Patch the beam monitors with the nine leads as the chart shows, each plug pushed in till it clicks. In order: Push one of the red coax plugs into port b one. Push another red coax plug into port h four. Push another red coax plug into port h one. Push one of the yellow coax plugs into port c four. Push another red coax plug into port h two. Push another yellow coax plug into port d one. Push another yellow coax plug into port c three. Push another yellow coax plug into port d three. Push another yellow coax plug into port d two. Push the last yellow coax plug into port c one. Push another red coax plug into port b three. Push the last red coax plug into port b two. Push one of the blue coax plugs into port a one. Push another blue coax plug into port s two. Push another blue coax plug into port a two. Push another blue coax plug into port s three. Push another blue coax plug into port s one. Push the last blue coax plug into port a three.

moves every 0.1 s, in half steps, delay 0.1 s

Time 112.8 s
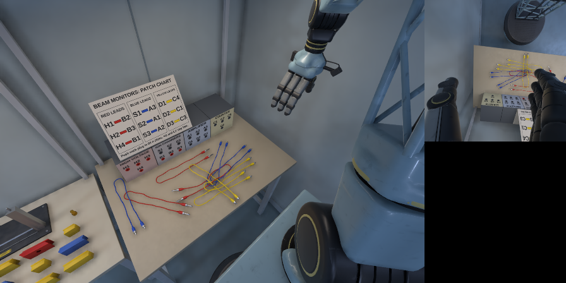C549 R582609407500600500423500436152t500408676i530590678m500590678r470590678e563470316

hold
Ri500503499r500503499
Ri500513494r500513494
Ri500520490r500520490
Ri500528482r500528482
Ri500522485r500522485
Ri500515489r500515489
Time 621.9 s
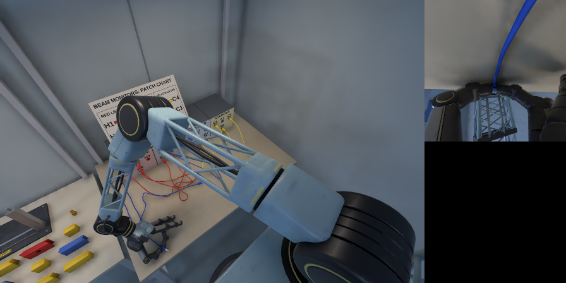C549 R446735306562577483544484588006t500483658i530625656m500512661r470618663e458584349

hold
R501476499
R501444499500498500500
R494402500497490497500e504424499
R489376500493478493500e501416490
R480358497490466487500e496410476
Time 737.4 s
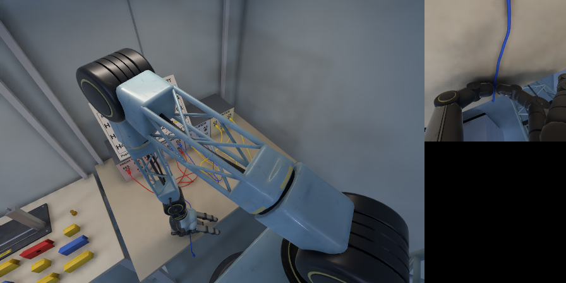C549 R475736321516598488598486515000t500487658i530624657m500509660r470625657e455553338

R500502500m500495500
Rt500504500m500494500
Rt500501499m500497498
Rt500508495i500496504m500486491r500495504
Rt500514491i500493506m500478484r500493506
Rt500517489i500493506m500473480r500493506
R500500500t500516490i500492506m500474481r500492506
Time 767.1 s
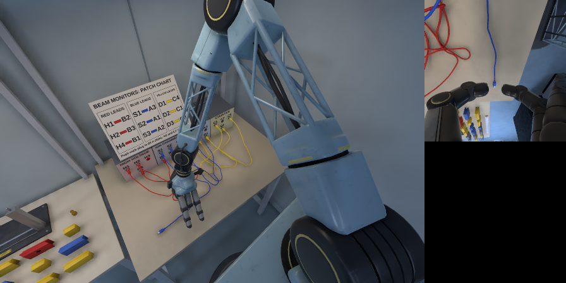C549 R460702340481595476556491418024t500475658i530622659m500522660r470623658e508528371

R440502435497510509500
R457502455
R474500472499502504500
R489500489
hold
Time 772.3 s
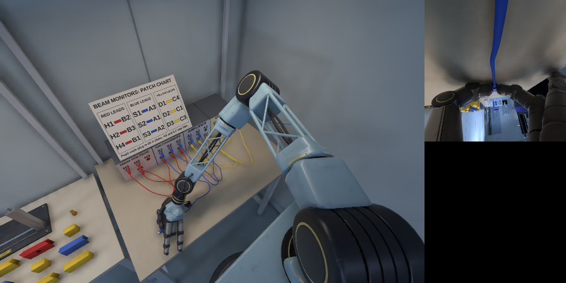C549 R443735324457577453559484421006t500483657i530614666m500513660r470605672e540596395

Rr500506496
Ri500513488r500506496
Ri500507493r500506496
Ri500501499r500506496
Ri500496504r500506496
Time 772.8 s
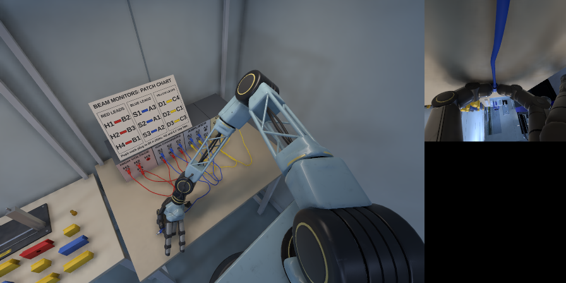C549 R442735324456577453559485421006t500483657i530628654m500513660r470613667e540596395

Ri500495505r500506496
hold
hold
hold
R503480506
R509458514500496500500
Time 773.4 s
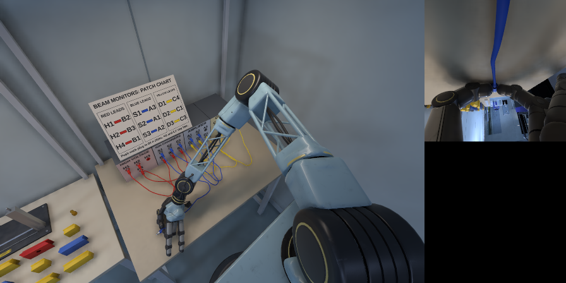C549 R443734325456577453559485421006t500483657i530623658m500513660r470617663e540595395

R513432524500482500500e555472507
R517422531500466500500e565482505
R516416538500454500500e564488504
R516422544500446500500e547504501
R519430547497440500500e523508500
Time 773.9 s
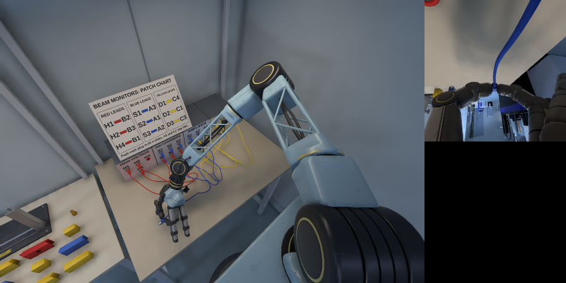C549 R447716333471577443579486441006t500483658i530623658m500512660r470617664e554590396

R521438552497436500500e500506500
R524446561499430499500
R529458565500424500500
R530468569500418500500
R534480568499416499500
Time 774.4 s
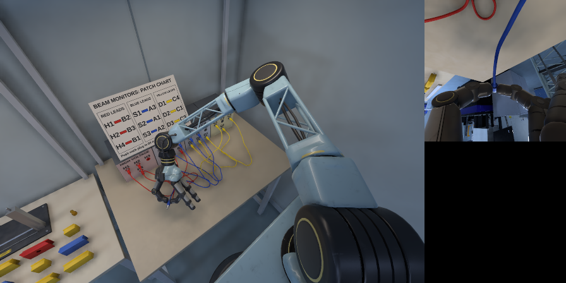C549 R455703348508577437599487498006t500483658i530623659m500512660r470617664e548589396

R533490569500414497500
R531496568500414497500e401476486
R531500565501414499500e404470484
R531498565501416499500
R533500563501416499500
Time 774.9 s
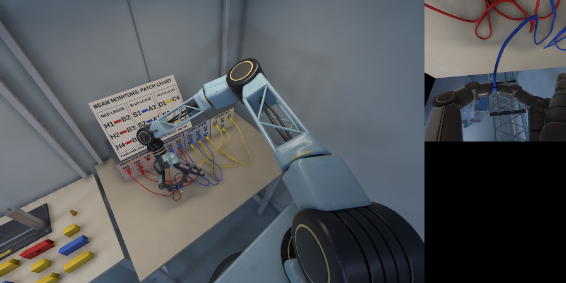C549 R464702365548577458576488564006t500483658i530623659m500512660r470617664e528585393

R534498565501414499500
R533496561501414499500
R533496558501414499500
R536498558503414500500
R537498559503414500500e499456496
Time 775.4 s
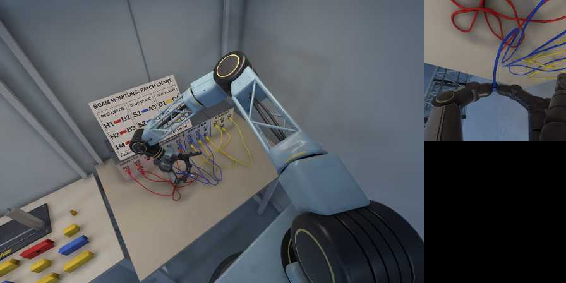C549 R473702382564577501513488598006t500483658i530623659m500512660r470617664e520577390

R537498559503416500500e524468504
R540500559501416499500e534464505
R541500561501416499500e538452504
R544500561500416500500e544442501
R546498562500416500500e559440503
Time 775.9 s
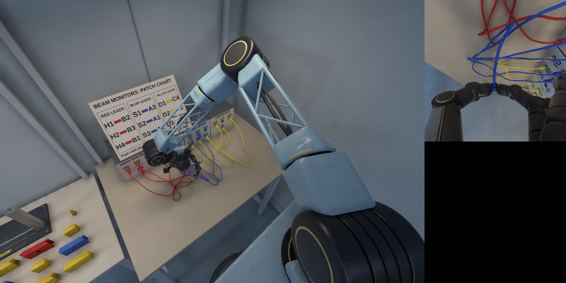C549 R484702400544577546439489578006t500483658i530623659m500512660r470617664e528566391

R548498565500414500500e572436501
R550498569501414501500e585436500
R550498572500416503500e599440497
R550500575499418501500e607446494
R547502578500420500500e617456492
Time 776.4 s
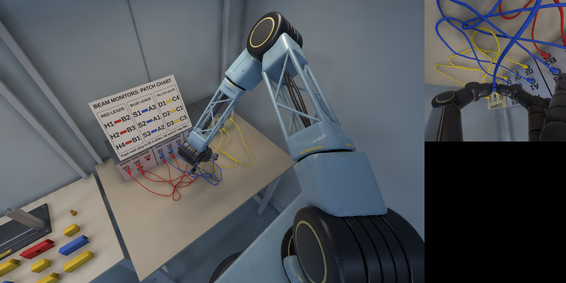C549 R495702419503577564402489518006t500483658i530623659m500512660r470617664e549551391

R543508582500420500500e620470489
R539512589499420501500e624486488
R532520599499422501500e623508489
R525526603500426503500e613532494
R510534598500438503500e581552501
